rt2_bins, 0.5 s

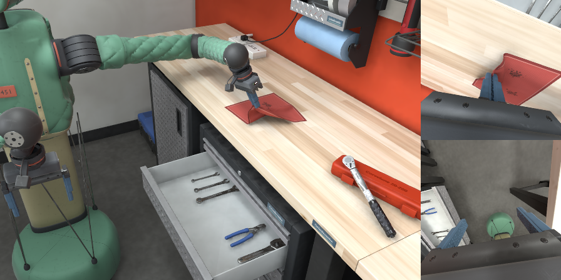R 781 3 502, 0 0 -100, 0 -100 0, 110. L 510 775 446, 17 36 -92, -97 -8 -21, 2. Camera 1556 49 1139, -74 38 -56, 45 89 1

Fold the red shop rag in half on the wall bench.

0 129 126 128 128 128 127 0 67 120 128 132 82 128 253
